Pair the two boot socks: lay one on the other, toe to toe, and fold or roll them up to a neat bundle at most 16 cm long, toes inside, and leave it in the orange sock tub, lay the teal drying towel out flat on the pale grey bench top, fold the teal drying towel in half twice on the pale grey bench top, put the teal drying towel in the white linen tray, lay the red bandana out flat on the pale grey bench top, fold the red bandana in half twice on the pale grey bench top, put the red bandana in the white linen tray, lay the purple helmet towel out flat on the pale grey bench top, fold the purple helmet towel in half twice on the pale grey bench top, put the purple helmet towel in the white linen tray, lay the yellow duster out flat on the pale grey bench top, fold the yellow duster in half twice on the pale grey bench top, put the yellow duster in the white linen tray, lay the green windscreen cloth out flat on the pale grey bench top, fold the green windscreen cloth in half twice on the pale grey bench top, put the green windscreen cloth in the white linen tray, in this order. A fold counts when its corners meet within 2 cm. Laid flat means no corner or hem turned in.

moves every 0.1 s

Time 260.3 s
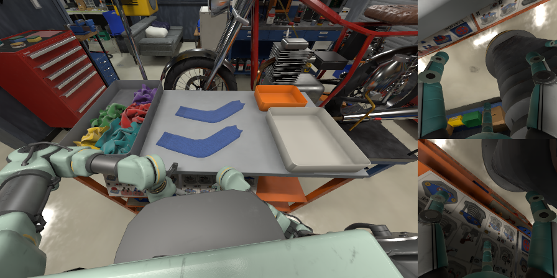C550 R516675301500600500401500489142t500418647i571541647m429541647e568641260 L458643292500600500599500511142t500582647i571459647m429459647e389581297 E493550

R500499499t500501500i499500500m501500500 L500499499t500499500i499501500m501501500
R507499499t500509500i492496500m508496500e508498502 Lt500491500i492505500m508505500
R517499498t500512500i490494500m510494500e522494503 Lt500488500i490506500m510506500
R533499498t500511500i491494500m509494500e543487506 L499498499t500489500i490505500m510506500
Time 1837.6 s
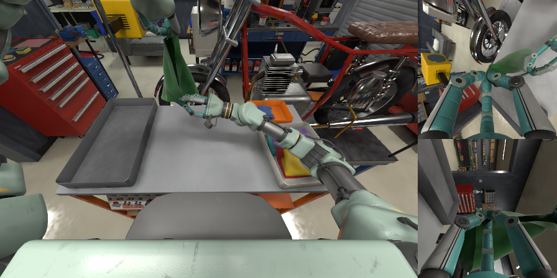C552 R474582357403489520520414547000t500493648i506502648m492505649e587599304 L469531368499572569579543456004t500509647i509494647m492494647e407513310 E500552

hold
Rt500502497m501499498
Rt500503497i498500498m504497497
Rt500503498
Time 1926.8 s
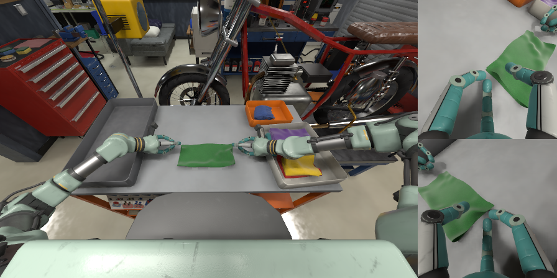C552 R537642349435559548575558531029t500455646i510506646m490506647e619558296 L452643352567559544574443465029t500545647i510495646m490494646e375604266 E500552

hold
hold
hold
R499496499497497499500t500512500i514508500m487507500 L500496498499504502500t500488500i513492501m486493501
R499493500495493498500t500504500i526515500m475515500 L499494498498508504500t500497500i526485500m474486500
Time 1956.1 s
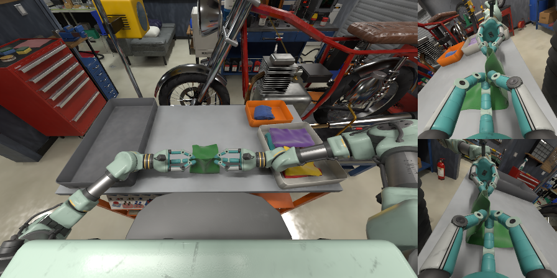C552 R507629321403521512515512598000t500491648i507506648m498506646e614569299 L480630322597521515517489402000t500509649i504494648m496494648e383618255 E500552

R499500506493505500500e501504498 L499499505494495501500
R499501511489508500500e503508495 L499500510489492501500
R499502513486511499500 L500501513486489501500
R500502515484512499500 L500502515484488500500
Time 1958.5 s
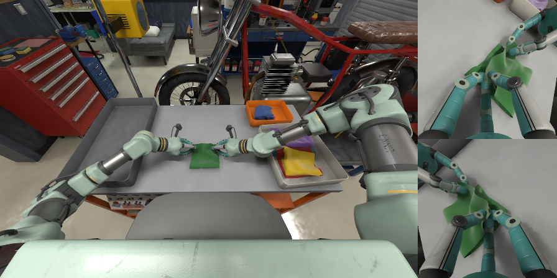C552 R506643345429561536570563533000t500490648i507506649m498506646e595556315 L479644346573561532569437463000t500509649i505494648m496494648e387611277 E500552

hold
hold
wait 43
R501500500499501499500 L500500501499500501500
R501501500498502499500 L499501502498501501500
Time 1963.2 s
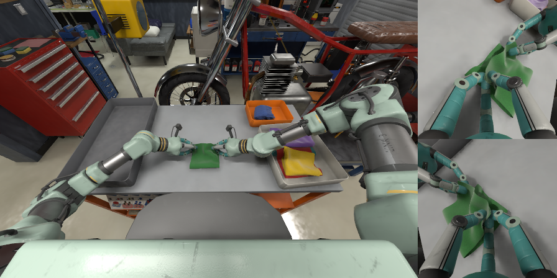C552 R506643345429561536571563533000t500490648i507506649m498505646e595556315 L479644346573561532569438463000t500509649i505494648m496494648e387611277 E500552

R501502501497503499500 L499503504497501501500
R502503502497503499500 L499503504497501501500
hold
hold
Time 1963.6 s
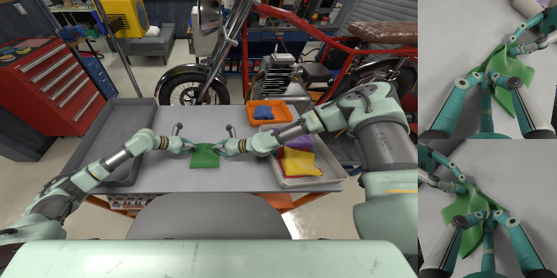C552 R506644346431563536572563528000t500490648i507506649m498505646e594556315 L479645348572563529569437464000t500509649i505494648m496494648e388610279 E500552

L499499499
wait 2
Lt500504499i505501500m495501500
hold
Lt500504499i505500500
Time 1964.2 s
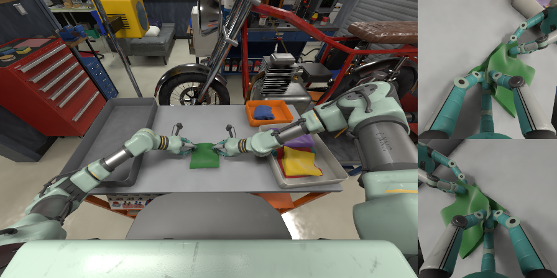C552 R506644346431563536572563528000t500491648i507506649m498506646e594555316 L478645348572563529569437464003t500512648i507495647m494495648e388610279 E500552

Lt500504499i504498500m496499500
Lt500505499i502499499m496498500
Lt500505499m497499500
Lt500505499m499500499
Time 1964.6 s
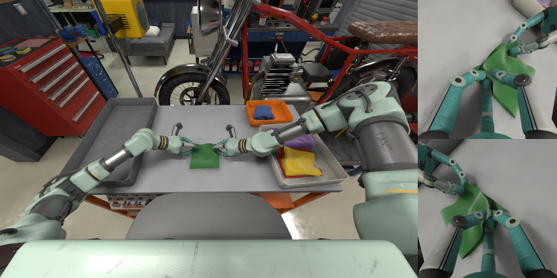C552 R506644346431563536572563528000t500491648i507506649m498506646e594555316 L478645348572563529569437464012t500517647i510494647m490494648e388610279 E500552

Lt500505499
Lt500506499
Lt500507500
Lt500508501
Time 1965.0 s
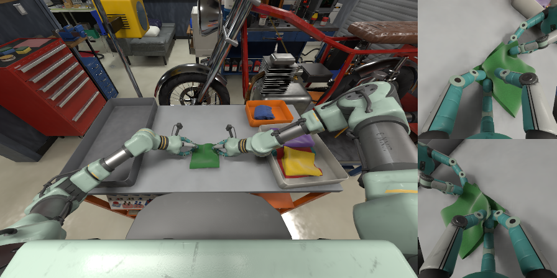C552 R506644346431563536572563528000t500491648i507506649m498506646e594555316 L478645348572563529569437464015t500523646i510494646m490494647e388610279 E500552

Lt500509501
Lt500509501
Lt500509500
Rt500496499i504501500m494499500 Lt500509500
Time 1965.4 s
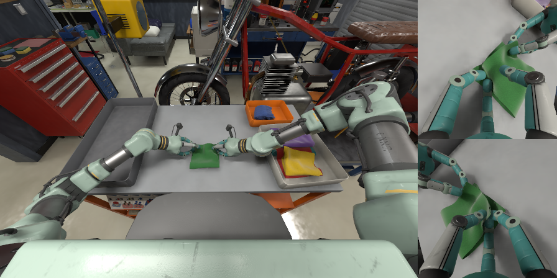C552 R506644346431563536572563528000t500491648i507506649m498506646e594555316 L478645348572563529569437464023t500535647i510494646m490494647e388610279 E500552

Lt500509500
Rt500496499 Lt500507500
Rt500495499i503501500m495501501
Rt500495499
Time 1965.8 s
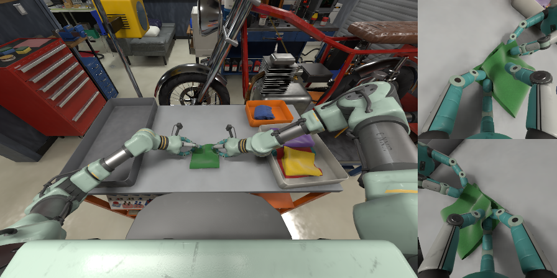C552 R506644346431563536572563528007t500486647i510506648m493505646e594555316 L478645348572563529569437464029t500544647i510494646m490494647e388610279 E500552

Rt500495499i501500499m497501500
Rt500495499i500499499
Rt500495499i499499499
Rt500493500
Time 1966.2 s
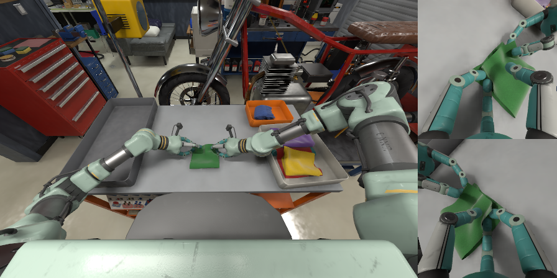C552 R506644346431563536572563528014t500479646i511506647m490506646e594555316 L478645348572563529569437464030t500545647i510494646m490494647e388610279 E500552

Rt500492500
Rt500491501
Rt500491501
Rt500490501
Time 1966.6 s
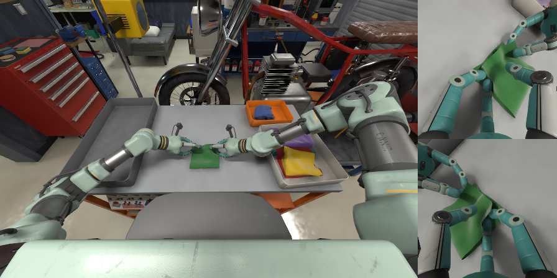C552 R506644346431563536572563528020t500469647i510506647m490506646e594555316 L478645348572563529569437464030t500545647i510494646m490494647e388610279 E500552

Rt500491500
Rt500491500
R502499499t500492500 L498499499501500500500
R505499500502501500500 L495499499502499500500
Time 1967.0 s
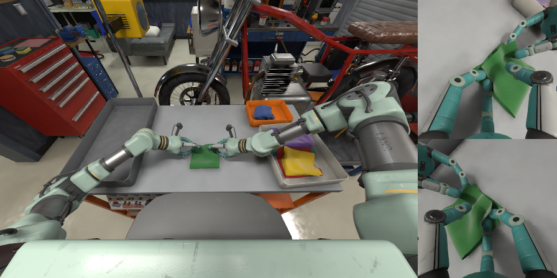C552 R506644346431563536572563528027t500459647i510506647m490506646e594555315 L478645348572563529569437464030t500545647i510494646m490494647e388610279 E500552

R511499501504502500500 L490499500504497500500
R515499501505503500500 L486499501505496500500
R518498501505503499500 L484497501505495500500
R519496501505502499500 L484495501505496501500
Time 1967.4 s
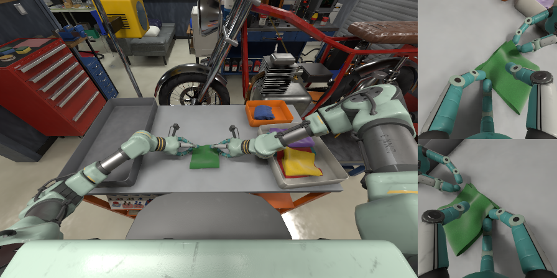C552 R510644347432562540573562529029t500455647i510506647m490506646e597556314 L474645349571562534570439464030t500545647i510494646m490494647e385610276 E500552

R517493501504501498500 L484493500504496502500
R516491501504501498500 L485491499504497502500
R513490501 L487490499503497501500
R510492500502501499500 L490491498502498501500
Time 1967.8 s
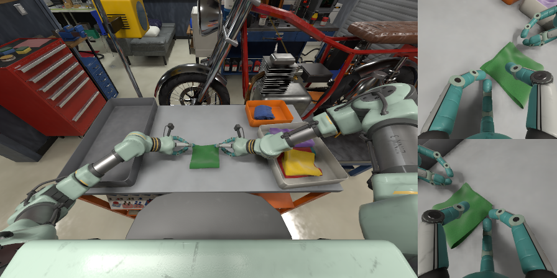C552 R516642348434561544575559531029t500455647i510506647m490506646e600554312 L469643349568561540573442464030t500545647i510494646m490494647e382608273 E500552

R507494499
L497496499501499501500
R501498499
hold
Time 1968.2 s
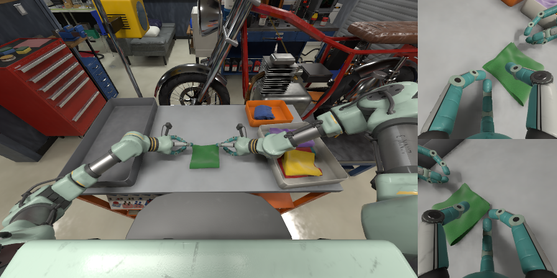C552 R517641348435561545575558531029t500455647i510506647m490506646e602553311 L467642349567561541574443465030t500545647i510494646m490494647e381608272 E500552

hold
hold
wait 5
R503496498501496498500t500511500i518511500m482511501 L501497499498501501500t500489500i518489500m481489500
R506494497501492496500t500502499i526515499m474515500 L501495499496502502500t500494500i523487500m477487500
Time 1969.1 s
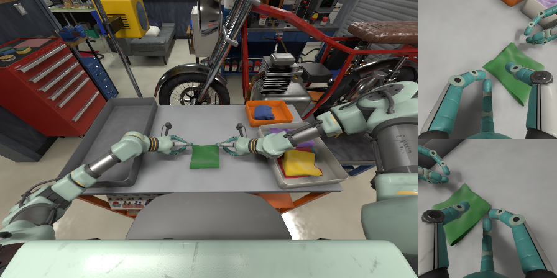C552 R517641348435561545575558531030t500456647i510506647m490506646e602553311 L467642349567561541574443465030t500545647i511494647m490494647e381608272 E500552

R510490496501486494500t500492499i531518499m469518500 L501492499494504503500
R512487495501482492500t500486500i523514500m477513500 L501491499492505504500
R513486494501479491500 L501491499490506505500
R513485494501478490500 L501491499490506506500
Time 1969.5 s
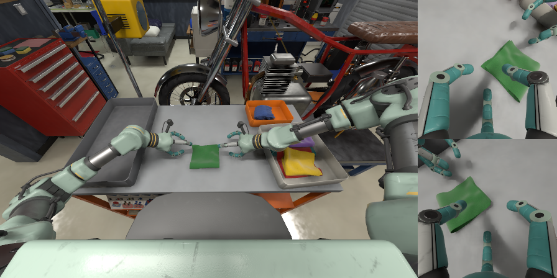C552 R520638347433565535573553543081t500450647i541524647m459524647e605547309 L468640349567566534575443466059t500539647i532482647m468482647e381604278 E500552

R512487493501478490500 L501491498490506506500
R512487492501478490500 L501491497490506506500
R511489491501478491500e511500492 L501492497490506506500
R511489490500478491500e510505493 L502492496489506506500
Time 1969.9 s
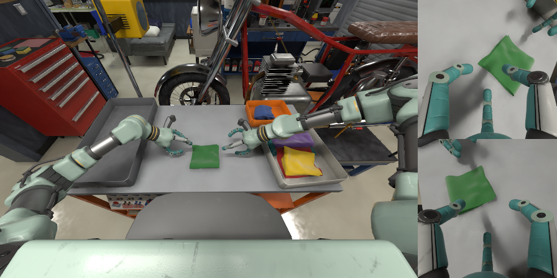C552 R524634344434573517564543563088t500448647i545526647m455526647e608544306 L468638348563575520576444467061t500539647i533481647m467481647e382598285 E500552

R510492489500478490500e507507495 L502493497490506506500
R508493488501478490500e504507497 L503494497490506506500
R507496487503479491500e504510497 L502497497491506507500
R506496487505479494500e506513496 L502496498492505507500
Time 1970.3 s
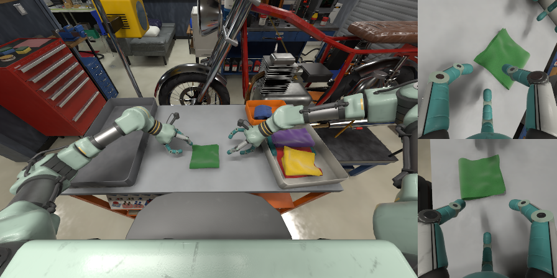C552 R528632340440580503551536578088t500448647i545526647m455526647e610545304 L468636347559580507578446468061t500539647i533481647m467481647e385594292 E500552

R506496485508480497500e511516492 L504497497495504508500
R507498483511481500500e515516488 L506498496498503508500
R508498480514482502500e517514485 L509500494500502509500
R508500478515482503500e517513484 L511500493501502510500
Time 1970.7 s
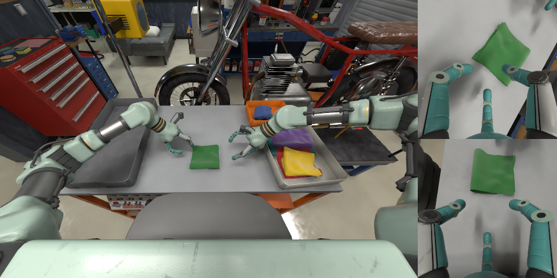C552 R530633336441581498536528589088t500448647i545526647m455526647e615550300 L469637346553585502581451468061t500539647i533481647m467481647e388591296 E500552

R506500476515481503500 L514499493500502510500
R506500476515481503500 L515499494501503510500
R506500475515481503500 L517500494500503509500
R506500475515482503500 L518500494501503509500
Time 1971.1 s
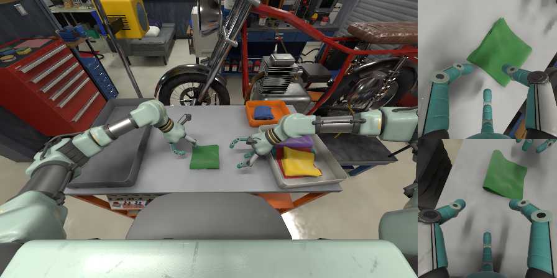C552 R532633328439579499513510599088t500448647i545526647m455526647e620553294 L474637344542591501585461465061t500539647i533481647m467481647e393589302 E500552

R506501473514482503500 L518500494501502509500
R506501473514482503500 L518500494501502509500
R506500473514481503500 L519500495501502509500
R506500474515481503500 L519501495500502509500
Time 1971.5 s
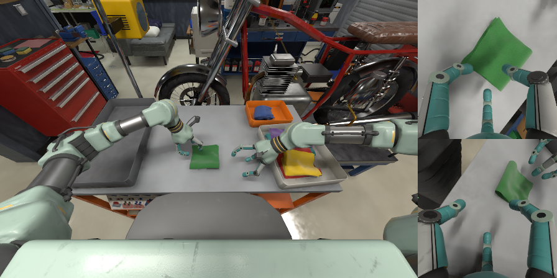C552 R534634320436577499492494600088t500448647i545526647m455526647e625557288 L479638342533595501588470462061t500539647i533481647m467481647e399587307 E500552

R505500476515481503500 L517501495500502509500
R505500477515481503500 L516502495500503509500
R504500478514482503500 L514502495501503509500e525497514
R503500479515482503500 L512502496501503509500
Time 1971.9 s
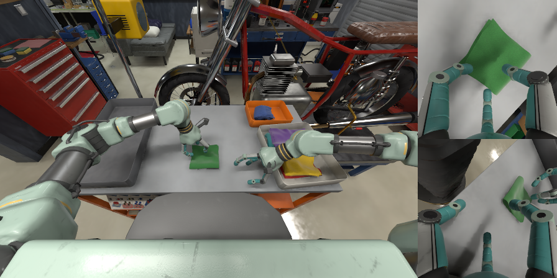C552 R536634312434575498472477593088t500448647i545526647m455526647e629559281 L485639341523597500589479460061t500539647i533481647m467481647e407585313 E500552

R501500480516483503500 L509502496501502508500
R500500481517484503500 L508501497500502506500e517490510
R499500482518486504500 L507502497500502505500e514487510
R498500483519487504500 L506503497500502504500e512484510
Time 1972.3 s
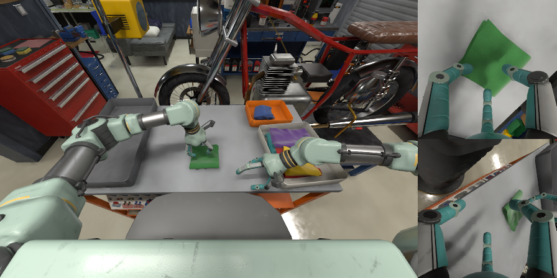C552 R537635307432573500457460581088t500448647i545526647m455526647e632562276 L488640341515599500589487457061t500539647i533481647m467481647e413582316 E500552

R497501483519487504500 L506503496500502504500e512485510
R495500483520487504500 L506503496500502504500e513485509
R494500483520487504500 L505503497500502504500e514486508
R492500483519487504500 L505504497500502504500e514488508
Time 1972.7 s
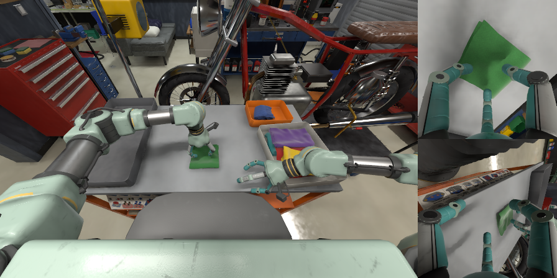C552 R536635302428569505448441562088t500448647i545526647m455526647e634564270 L490641340510599500589491455061t500539647i533481647m467481647e417577319 E500552

R491500483519487504500 L505504497500502504500e514490507
R490501483519487504500 L504505497500502504500e514492506
R489500484519487504500 L504504497500502504500e514493505
R488500485520487504500 L503504498501502504500e514495504
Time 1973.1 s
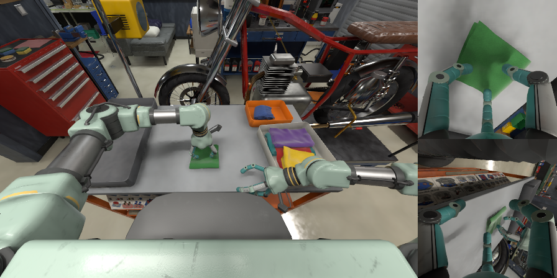C552 R533636297424564509444428540088t500448647i545526647m455526647e635567267 L491643339506600499588495453061t500539647i533481647m467481647e421574321 E500552

R487501486520487504500 L502506497500502504500e513498504
R487501487519487504500 L502505498500502504500
R489501489516489504500 L501504498500502503500
R491500491512491503500 L501502499500502503500
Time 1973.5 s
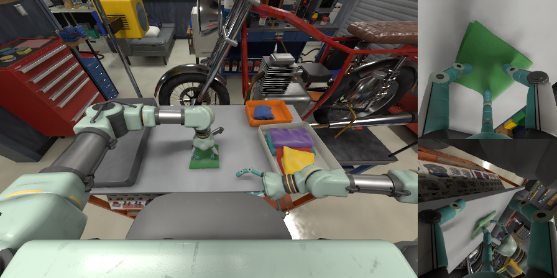C552 R529636294420559510443419516088t500448647i545526647m455526647e635569266 L492645339501600499587499451061t500539647i533481647m467481647e425573322 E500552

R494499494
hold
hold
hold
hold
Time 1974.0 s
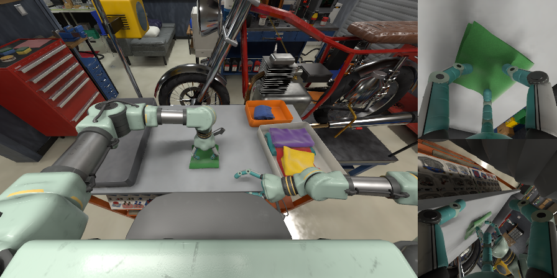C552 R528636292418557510444418508088t500448647i545526647m455526647e635570266 L492645339499600499587500450061t500539647i533481647m467481647e426573323 E500552

hold
R497499498
L498499499
hold
hold
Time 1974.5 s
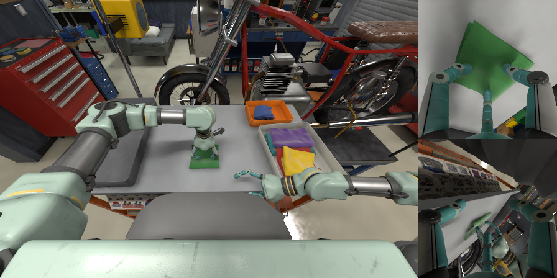C552 R528636292418557510444418508088t500448647i545526647m455526647e635570266 L492645339499600499587500450061t500539647i533481647m467481647e426573323 E500552

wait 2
L499503499
L499507499
L499511499
L499511499
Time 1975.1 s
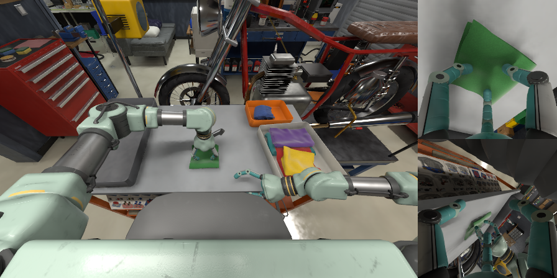C552 R528636292418557510444418508088t500448647i545526647m455526647e635570266 L492647339499600499587500450061t500539647i533481647m467481647e426574322 E500552

hold
L499503498
R498499498501500500500
hold
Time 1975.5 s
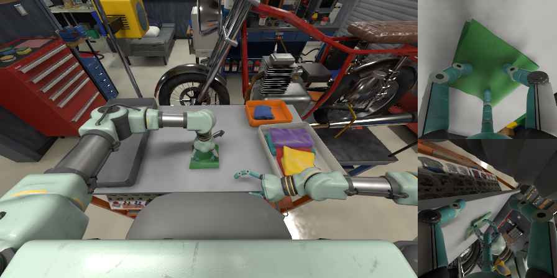C552 R528636292418557510444418508088t500448647i545526647m455526647e635570266 L492649339499600499587500450061t500539647i533481646m467481647e426575322 E500552

hold
hold
Lm499499500
L499500499500502500500
R498499499 L499500499500506500500
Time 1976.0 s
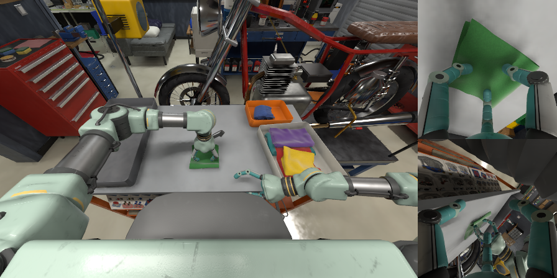C552 R528636292418557511444418508088t500448647i545526647m455526647e635571266 L492649339499600500586501450061t500539647i533481646m467481647e426575322 E500552

L499500499500511500500
L499500498500516500500
L499500498500520500500i500500501
L499500498500522500500
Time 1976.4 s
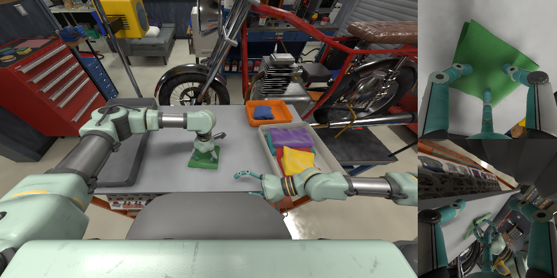C552 R528636292418557511444418508088t500448647i545526647m455526647e635571266 L492649339499600500576501435061t500539647i533480647m467481647e426576322 E500552

L499500498500523500500
L499500498500523500500
L499500497500523500500t500499499
L499500497499523500500i501501500
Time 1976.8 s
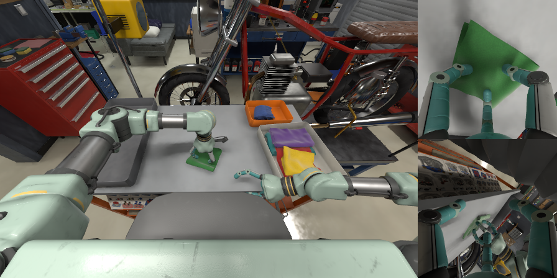C552 R528636292418557511444418508088t500448647i545526647m455526647e635571266 L492649339499600501558501418061t500538646i532480647m466481647e426577322 E500552

L499500496499523500500
L499500496499524500500
L499500495500524500500t500501501
L499500495500523500500
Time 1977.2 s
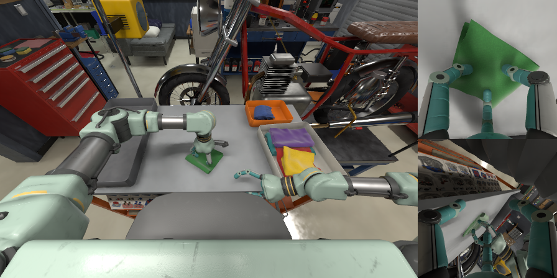C552 R528636292418557511444418508088t500448647i545526647m455526647e635571266 L492649338499600501535501406061t500538646i532480646m466481647e425578321 E500552

L499500495500523500500i502501501m501500500e500508497
L499500495499523500500
L500500495499523500500
L500500494499523500500i501501500
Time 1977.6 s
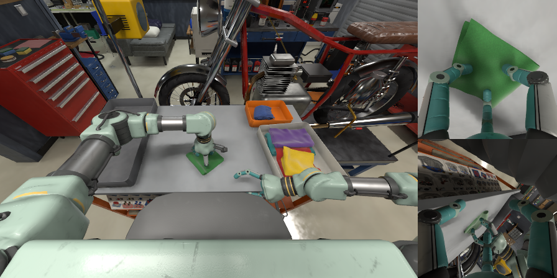C552 R528636292418557511444418507088t500448647i545526647m455526647e635571266 L492650337499600500510501401061t500539647i533481647m467481647e425580321 E500552

L500500494500523500500
L500500494500524500500
L499500494500524500500
L499500493500523500500m499500500
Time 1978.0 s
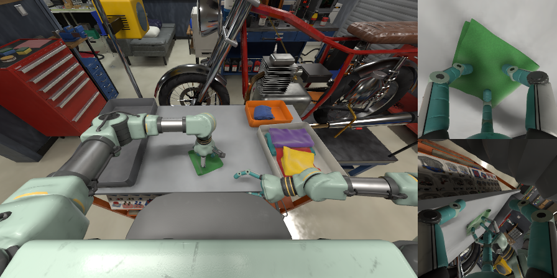C552 R528636292418557511444418508088t500448647i545526647m455526647e635571266 L492650336500600501488501401061t500539647i533481647m467481647e425581320 E500552

L499500493500523500500
L499500492500523500500
L500500493500523500500
L500500493500523500500t500500499e501508498
